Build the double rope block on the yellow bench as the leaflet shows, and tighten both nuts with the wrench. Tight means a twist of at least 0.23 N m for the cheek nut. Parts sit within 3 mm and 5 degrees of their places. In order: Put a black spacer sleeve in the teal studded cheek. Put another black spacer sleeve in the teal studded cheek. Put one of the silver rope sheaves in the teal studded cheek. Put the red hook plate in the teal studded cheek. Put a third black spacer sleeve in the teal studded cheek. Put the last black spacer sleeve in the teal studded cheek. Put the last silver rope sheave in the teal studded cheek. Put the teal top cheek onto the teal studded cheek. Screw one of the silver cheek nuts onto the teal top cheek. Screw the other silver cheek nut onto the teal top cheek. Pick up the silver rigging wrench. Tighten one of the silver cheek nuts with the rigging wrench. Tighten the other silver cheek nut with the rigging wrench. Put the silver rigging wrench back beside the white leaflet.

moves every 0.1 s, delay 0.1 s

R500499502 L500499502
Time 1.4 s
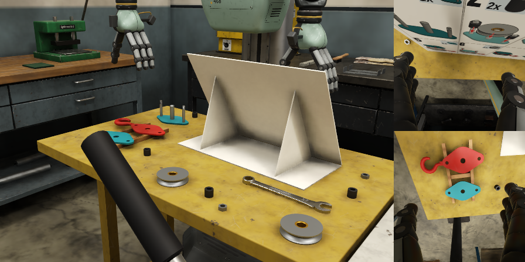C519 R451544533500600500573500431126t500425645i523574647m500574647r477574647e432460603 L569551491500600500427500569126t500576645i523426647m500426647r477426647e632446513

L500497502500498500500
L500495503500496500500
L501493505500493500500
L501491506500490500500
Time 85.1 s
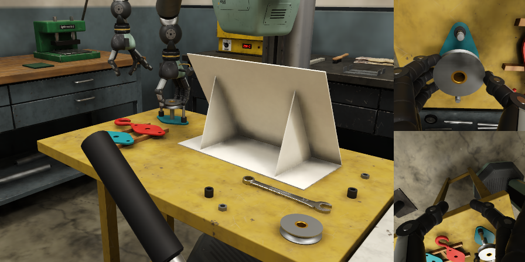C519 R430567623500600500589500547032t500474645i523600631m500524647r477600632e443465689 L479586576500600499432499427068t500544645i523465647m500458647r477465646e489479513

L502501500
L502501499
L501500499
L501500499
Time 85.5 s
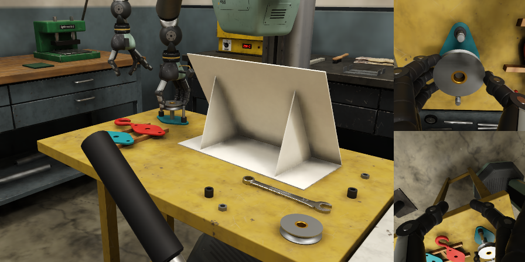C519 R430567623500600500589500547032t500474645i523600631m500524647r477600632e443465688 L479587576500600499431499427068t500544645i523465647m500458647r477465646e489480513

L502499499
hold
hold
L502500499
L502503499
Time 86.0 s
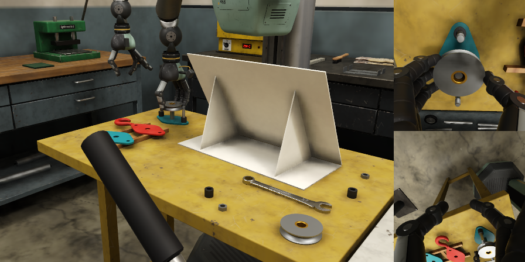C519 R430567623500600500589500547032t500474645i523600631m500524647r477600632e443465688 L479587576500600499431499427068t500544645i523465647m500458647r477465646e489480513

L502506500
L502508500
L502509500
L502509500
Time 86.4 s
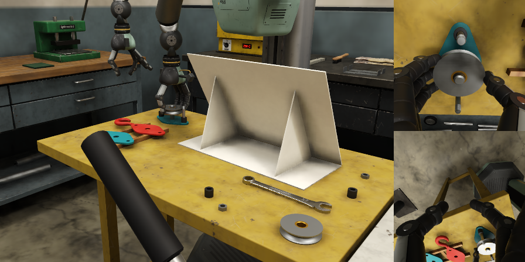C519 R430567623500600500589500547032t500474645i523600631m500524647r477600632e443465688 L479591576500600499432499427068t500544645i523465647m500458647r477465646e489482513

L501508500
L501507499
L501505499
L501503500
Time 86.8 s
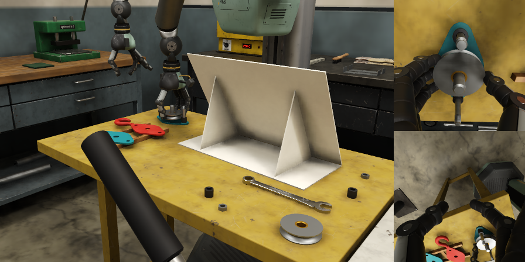C519 R430567623500600500589500547032t500474645i523600631m500524647r477600632e443465688 L479596576500600499431499427068t500544645i523465647m500458647r477465646e489486514

L502502500
L502501500
hold
hold
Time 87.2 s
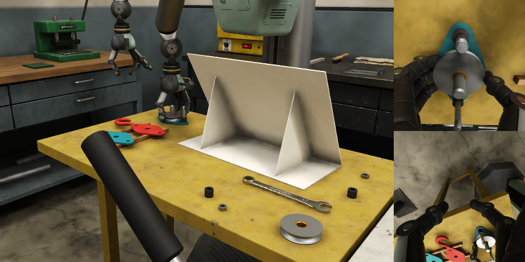C519 R430567623500600500589500547032t500474645i523600631m500524647r477600632e443465688 L479597576500600499432499427068t500544645i523465647m500458647r477465646e489487514

L502499500
L502500500t500490499i500506499m500506499r500505499
Lt500497500i500502500m500502500r500502500
Lt500501500i500499500m500499500r500499500
hold
Li500498500m500498500r500498500
Lt500501500i500498500r500498500
Lt500502500i500496500m500496500r500496500
Lt500506500i500489500m500493500r500489500
Lt500511500i500481500m500491500r500482500
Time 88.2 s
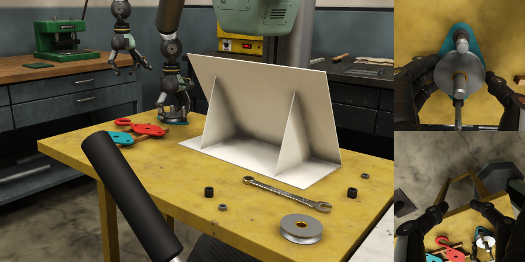C519 R430567623500600500589500547032t500474645i523600631m500524647r477600632e443465688 L479597576500600499432499427074t500547645i523463646m500455647r477463646e489487514

L501500500t500511500i500481500m500489500r500480500
Li500488500r500488500
Lt500504500i500496500r500496500
Lt500501500m500499500
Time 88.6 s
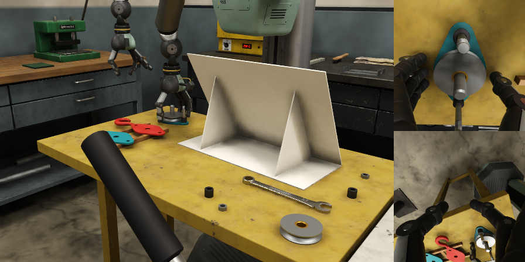C519 R430567623500600500589500547032t500474645i523600631m500524647r477600632e443465688 L479597576500600499431499427095t500557645i523444647m500444647r477444647e489487514

Lm500501500
hold
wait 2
L501495500
L502489500e500490498
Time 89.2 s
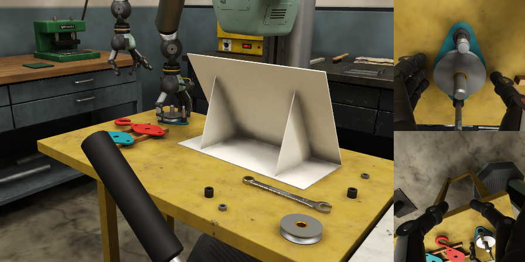C519 R430567623500600500589500547032t500474645i523600631m500524647r477600632e443465688 L479597576500600499431499427095t500557645i523444647m500444647r477444647e489487514

L502483499
L501478499
L501473499
L499468497
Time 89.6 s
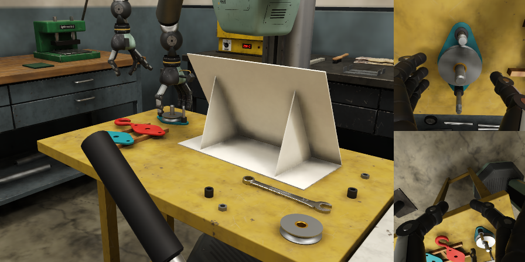C519 R430567623500600500589500547032t500474645i523600631m500524647r477600632e443465688 L479589576500600499431499427095t500557645i523444647m500444647r477444647e489482513

L496465493501500500500
L491464486
L484471477e510476482
L478482471
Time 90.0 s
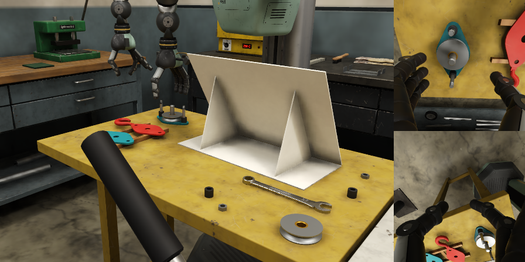C519 R430567623500600500589500547032t500474645i523600631m500524647r477600632e443465688 L476574572500600500431500427095t500557645i523444647m500444647r477444647e491472508

L474491467
L474497465
L474498464
L475499465
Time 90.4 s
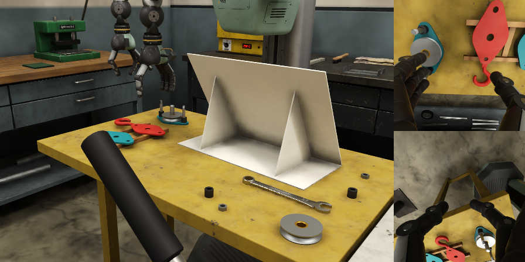C519 R430567623500600500589500547032t500474645i523600631m500524647r477600632e443465688 L464571557500600500431500427095t500557645i523444647m500444647r477444647e496467500

L476500466
L476500465
L476500464e504497495
L477499463
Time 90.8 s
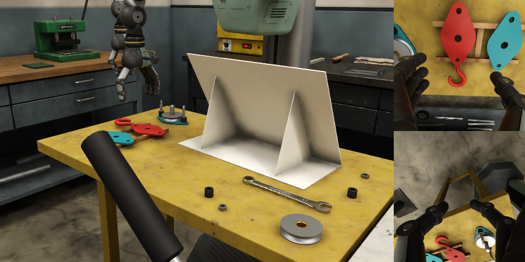C519 R430567623500600500589500547032t500474645i523600631m500524647r477600632e443465688 L452571542500600500431500427095t500557645i523444647m500444647r477444647e499467494

L480499462
L485499461
L494500460
L505501458
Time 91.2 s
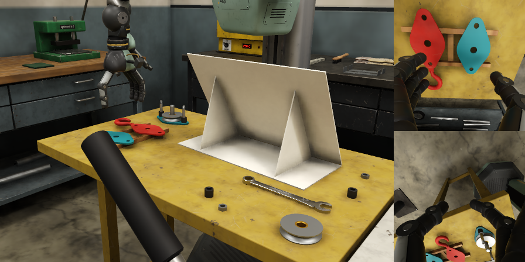C519 R430567623500600500589500547032t500474645i523600631m500524647r477600632e443465689 L444571525500600500431500427095t500557645i523444647m500444647r477444647e502466491

L515502460
L523502462
L527501465e524496477
L528501467
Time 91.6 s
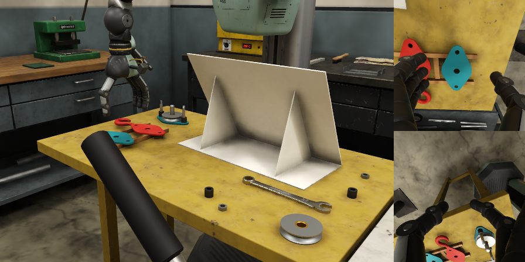C519 R430567623500600500589500547032t500474645i523600631m500524647r477600632e443465689 L451572508500600500432500427095t500557645i523444647m500444647r477444647e510466481

L529500466
L529500466
L528501466
L527501466e526498484
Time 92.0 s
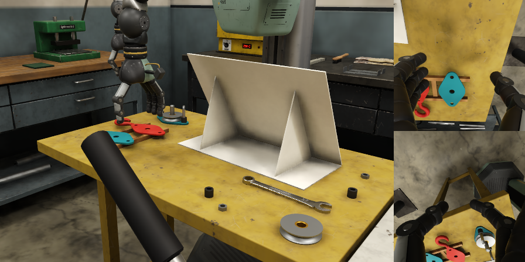C519 R430567623500600500589500547032t500474645i523600631m500524647r477600632e443465689 L463573493500600500431500427095t500557645i523444647m500444647r477444647e523465471

L528500466
L528500466e530508483
L528501466
L527501466
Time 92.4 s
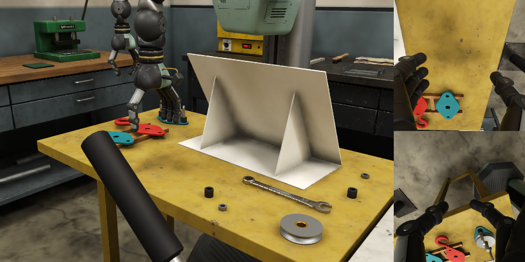C519 R430567623500600500589500547032t500474645i523600631m500524647r477600632e443465689 L475573477500600500431500427095t500557645i523444647m500444647r477444647e537465462

L527501466
L528501466e529508491
L529501467
L529500466
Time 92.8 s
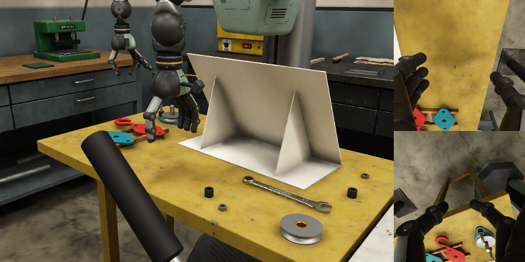C519 R430567623500600500589500547032t500474645i523600631m500524647r477600632e443465689 L487574462500600500431500427095t500557645i523444647m500444647r477444647e551468457

L528500465
L528501466
L525501470
L522500475
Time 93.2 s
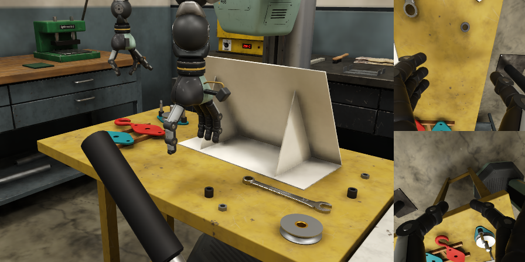C519 R430567623500600500589500547032t500474645i523600631m500524647r477600632e443465689 L499575447500600500431500427095t500557645i523444647m500444647r477444647e564470455

L518499480
L514499484
L512500488
L508500492
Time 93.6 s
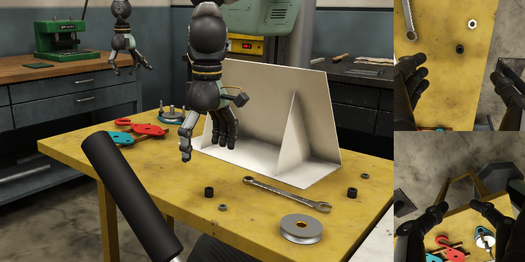C519 R430567623500600500589500547032t500474645i523600631m500524647r477600632e443465689 L506575438500600500431500427095t500557645i523444647m500444647r477444647e571472454

L505499496
hold
hold
hold
hold
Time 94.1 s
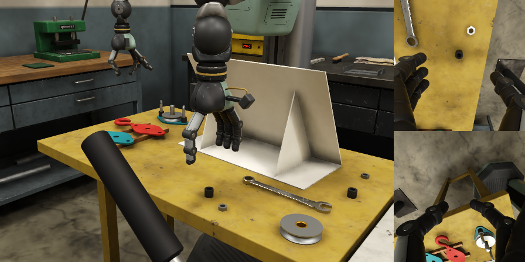C519 R430567623500600500589500547032t500474645i523600631m500524647r477600632e443465689 L508575436500600500431500427095t500557645i523444647m500444647r477444647e573472454

hold
L500499502
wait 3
Rt500498501i500502498m500503501r500502498
Rt500486504i500496503m500515503r500496503
Rt500472504i500485510m500530503r500485510
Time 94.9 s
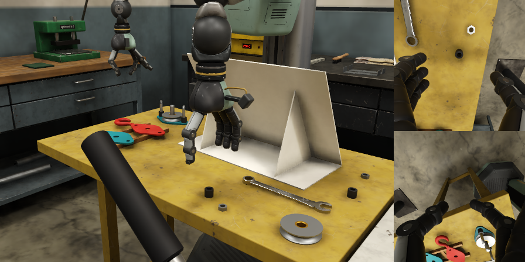C519 R430567623500600500589500547032t500474646i523600632m500524647r477600632e443465689 L507575436500600500431500427095t500557645i523444647m500444647r477444647e572472454

Rt500459501i500478513m500543500r500478513
Rt500463497i500482509m500534497r500482509
Rt500474496m500522496
Rt500484496m500511497
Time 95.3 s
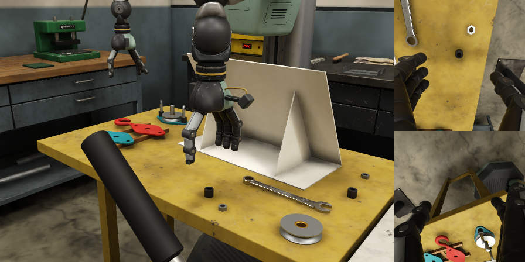C519 R430567623500600500589500547105t500440650i523578647m500563650r477578647e443465689 L507575436500600500431500427095t500557645i523444647m500444647r477444647e572472454

Rt500491497i500500499r500500499
hold
R502500498t500502499i500496500m500496500r500496500
R503500494500499500500t500506499i500492500m500492500r500493500
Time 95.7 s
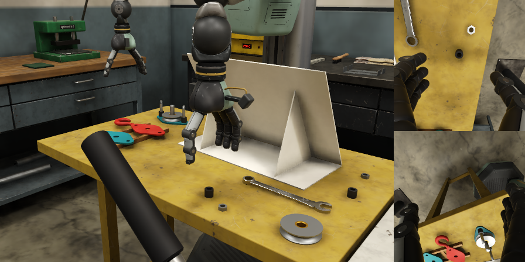C519 R430567623500600500589500547126t500425646i523575646m500574647r477574646e443465689 L507575436500600500431500427095t500557645i523444647m500444647r477444647e572472454

R505499489500498500500t500510500i500490500m500490500r500490500
R507499485500498500500t500510499i500490500m500490499r500490500
R509500480500497500500t500509500i500490500m500491500r500490500
R510501474500497500500t500507500i500496500m500497500r500496500
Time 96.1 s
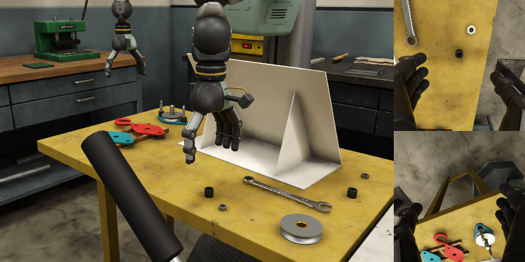C519 R432567618500600501588500548111t500434646i523564647m500563647r477564647e441464684 L507575436500600500432500427095t500557645i523444647m500444647r477444647e572472454

R511501469500496500500t500505500i500496500m500497500r500496500
R513500464499495500500t500498500i500499500r500499500
R515500463499495500500t500496499m500500499e489495459
R515500463500495500500t500499499i500499500m500499500r500499500
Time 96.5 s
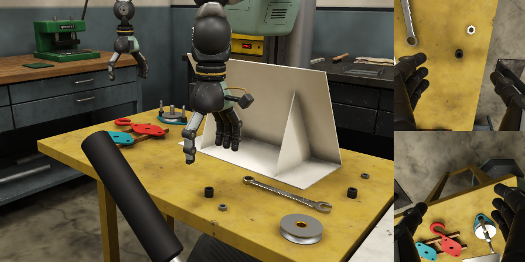C519 R437567604500600501584500554100t500440646i523558647m500558647r477558647e435463670 L507575436500600500432500427095t500557645i523444647m500444647r477444647e572472454

R515501462500495500500i500499500m500501500r500500499
R515502462499495500500t500505500i500498500m500497500r500498500
R514501463499495500500t500502500i500499500m500499500r500499500
R515500462499495500500t500503500r500498500e500499456
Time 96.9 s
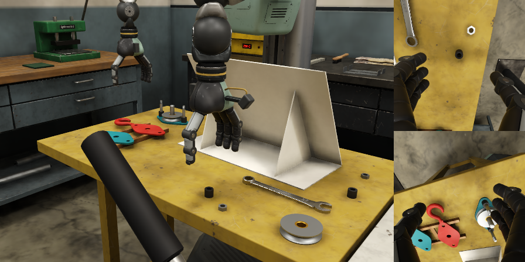C519 R443568587500600501580500560101t500439645i523557647m500558647r477558646e432462651 L507575436500600500432500427095t500557645i523444647m500444647r477444647e572472454

R516500462500495500500t500501500r500500501
R515501464500495500500r500501500
R514501464499494500500r500501500
R513500464499494500500
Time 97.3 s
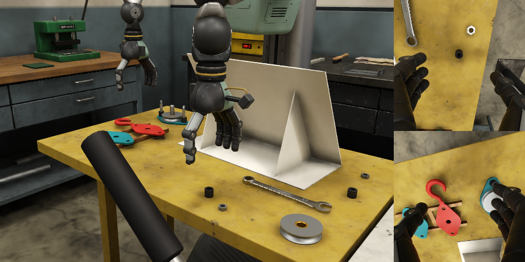C519 R449569570500600501575500566098t500441645i523557647m500557647r477557647e433462632 L508575436500600500432500427095t500557645i523444647m500444647r477444647e572471454

R514501464499495500500 L500498502
R515503462499495500500
R514507463500495500500e514506460
R513514467500496500500
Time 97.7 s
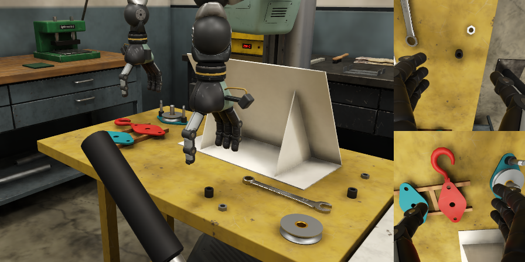C519 R455570553500600500569500572098t500441645i523557647m500557647r477557647e436464616 L507575436500600500431500427095t500557645i523444647m500444647r477444647e572471454

R510521475499497500500
R507525486
R505526494
R504522499
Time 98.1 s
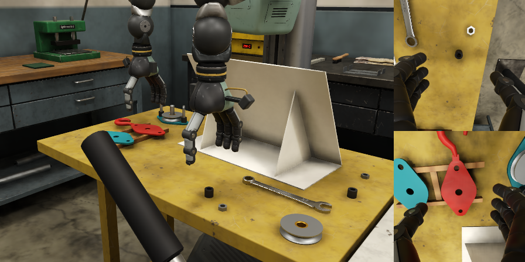C519 R460578541500600500566500575098t500441645i523557647m500557647r477557647e441471603 L508575436500600500432500427095t500557645i523444647m500444647r477444647e572471454

R503517500
R503513500
R502509501
hold
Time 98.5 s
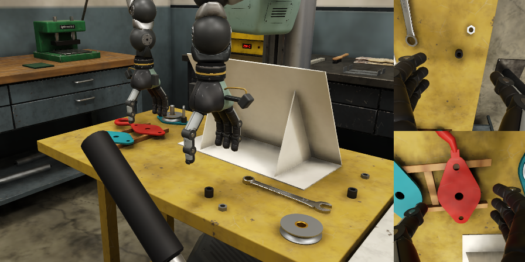C519 R461587540500600500566500575098t500441645i523557647m500557647r477557647e442476601 L507575436500600500431500427095t500557645i523444647m500444647r477444647e572471454

hold
hold
hold
hold
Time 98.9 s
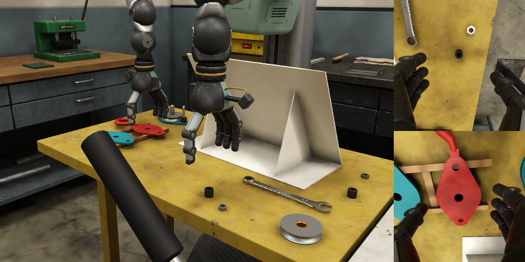C519 R461588540500600500566500575098t500441645i523557647m500557647r477557647e442477601 L507575436500600500432500427095t500557645i523444647m500444647r477444647e572471454

R500499502
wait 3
R500501501t500502500i500499500m500499500r500499500
R500504501t500505500i500498500m500497500r500498500
R501508501500499501500t500501500i500499500m500499500r500499500
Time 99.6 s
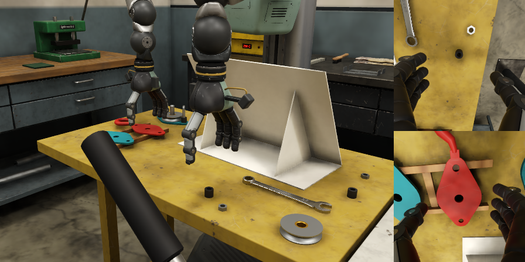C519 R461588540500600500566500575097t500442645i523557647m500557647r477557647e442477601 L507575436500600500431500427095t500557645i523444647m500444647r477444647e572471454

R501511501
R500511501500500500500
R500511501
R500509501
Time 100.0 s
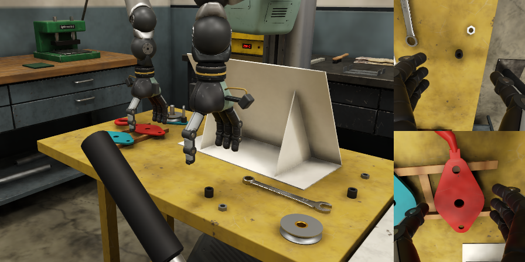C519 R461593540500600500565500576095t500443645i523556647m500556647r477556647e443480599 L507575436500600500431500427095t500557645i523444647m500444647r477444647e572471454

R500507501
R501505501
R501503501
R501501501
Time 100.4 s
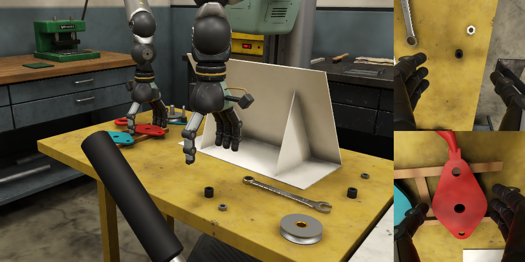C519 R461596540500600500565500576095t500443645i523556647m500556647r477556647e443483599 L507575436500600500431500427095t500557645i523444647m500444647r477444647e572471454

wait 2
Rt500502500i500497500m500496500r500496500
Rt500504500i500495500m500495500r500495500
Ri500495500m500495500r500495500
Ri500495500m500495500r500494500
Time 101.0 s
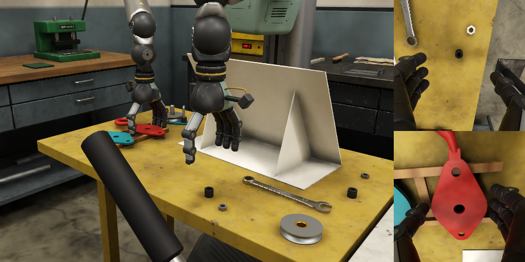C519 R461597540500600500565500576090t500445645i523553647m500552647r477555646e443483599 L507575436500600500431500427095t500557645i523444647m500444647r477444647e572471454

Rt500503500i500495500m500495500r500494500
Ri500495500m500495500r500494500
Rt500503500i500495500m500499500r500494500
Rt500504500i500495500r500494501
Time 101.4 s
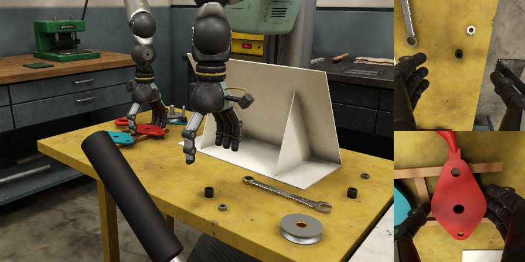C519 R461597540500600500565500576083t500447645i523547647m500548646r477551646e443483599 L507575436500600500432500427095t500557645i523444647m500444647r477444647e572471454

Rt500499500i500495500r500494501
Ri500495500r500494500
Ri500495500r500495500
Ri500495500r500495500
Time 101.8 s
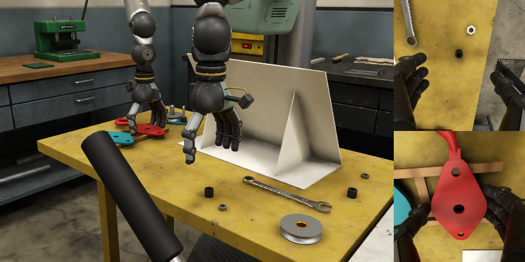C519 R461597540500600500565500576084t500447645i523541647m500549646r477547646e443483599 L507575436500600500431500427095t500557645i523444647m500444647r477444647e572471454

Ri500495500r500494500
Ri500501500
R501499501i500501500
R501497501r500495500
R500496501r500495500
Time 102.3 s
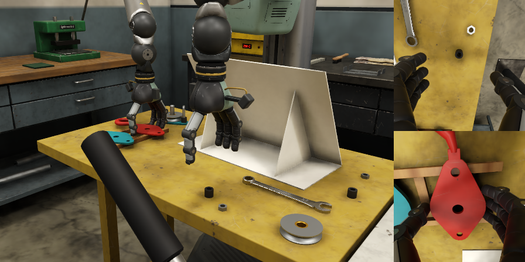C519 R461597540500600500565500576085t500446645i523541647m500549646r477544646e443483599 L507575436500600500431500427095t500557645i523444647m500444647r477444647e572471454

R500495501t500508500i500498500m500498500r500498500
R500495501t500517500i500494500m500493500r500495500
R500495502t500524499i500490499m500490500r500491500
R501495502t500524498i500489499m500489500r500488499
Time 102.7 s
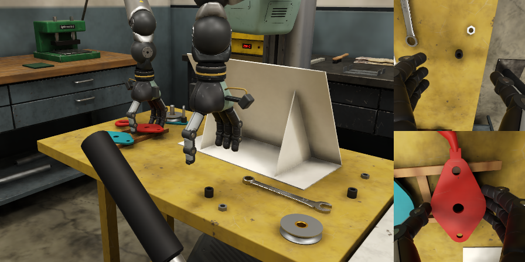C519 R461595539500600500565500576081t500449645i523540647m500548646r477544646e443482599 L507575436500600500432500427095t500557645i523444647m500444647r477444647e572471454

Rt500524498i500488498m500488500r500486499
hold
hold
R500500502t500519499i500489499m500489500r500488499
R500502502t500517499i500491499m500491500r500489499
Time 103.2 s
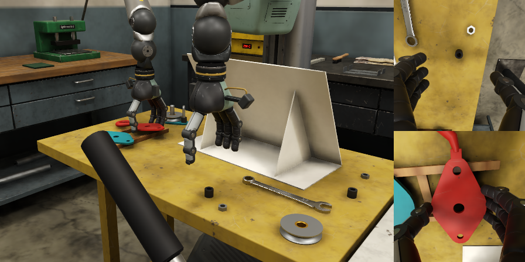C519 R461594540500600500565500576080t500450645i523540647m500547647r477544647e443482599 L507575436500600500432500427095t500557645i523444647m500444647r477444647e572471454

R501503502t500515499m500492500r500490499
R501503501t500514499i500492499e503500495
R501503501t500514500m500493500r500491500
R500502501t500513500i500494500m500494500r500492500
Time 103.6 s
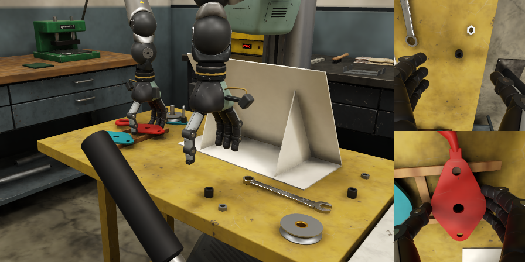C519 R461596540500600500565500576080t500449645i523540646m500547647r477543646e443482599 L507575436500600500431500427095t500557645i523444647m500444647r477444647e572471454

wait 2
Rt500506500i500497500m500497500r500496500
Rt500499500i500499500m500499500r500499500
Ri500501500m500501500r500501500
hold
Rt500499500i500501500m500501500r500501500
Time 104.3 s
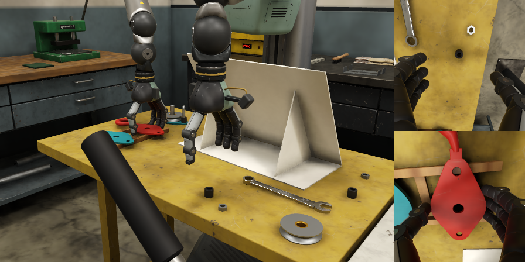C519 R461596540500600500565500576083t500447645i523541647m500548647r477544647e444482598 L507575436500600500431500427095t500557645i523444647m500444647r477444647e572471454

Ri500501500m500502500r500502500
Rt500495500i500505500m500505500r500506500
Rt500492500i500512500m500508500r500513500
Rt500495500i500513500m500506500r500514500
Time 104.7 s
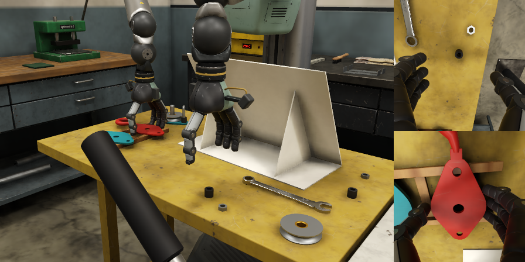C519 R461596540500600500565500576088t500445645i523543647m500551647r477547647e443482598 L507575436500600500431500427095t500557645i523444647m500444647r477444647e572471454

Rt500499500m500503500r500512499
Rr500508499
Rt500502500m500499500
Rr500502500
